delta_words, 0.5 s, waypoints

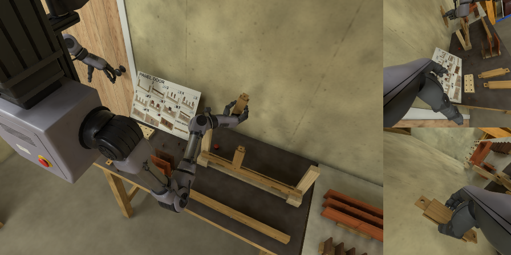R 238 753 812, 55 -17 82, 83 18 -52, 36, tips 15 22 124, 23 73 126, 5 73 125, -12 43 56, -28 40 51. L -432 767 996, -1 100 0, -100 -1 -5, 96, tips 15 12 123, 26 -105 124, 5 -106 125, -16 -106 122, -40 -102 103. Base. Camera 1141, 2 74 67, 100 -2 0

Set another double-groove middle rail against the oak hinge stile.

R right 86 down 88 near 102 tipnear 13 ccw 2 tipright 25 close 15t505537486i498478494m500481493r500500500l500499500 L right 0 B500500500
